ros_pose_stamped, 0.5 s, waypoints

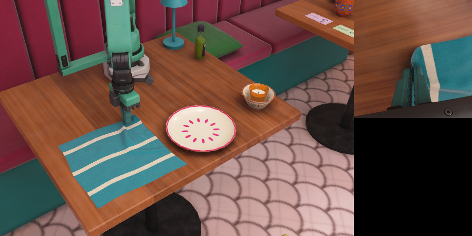R 261 -158 763, 0 0 -100, 100 -1 0, 6. Camera 1139 -616 1578, -62 46 -64, 60 80 1
pose: {position: {x: 0.2610, y: -0.1581, z: 0.7631}, orientation: {x: 0.711, y: 0.703, z: 0.000, w: 0.001}}
gripper: {position: 0.0057}

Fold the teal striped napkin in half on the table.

pose: {position: {x: 0.2653, y: -0.1577, z: 0.7611}, orientation: {x: 0.711, y: 0.703, z: -0.001, w: -0.003}}
gripper: {position: 0.0007}
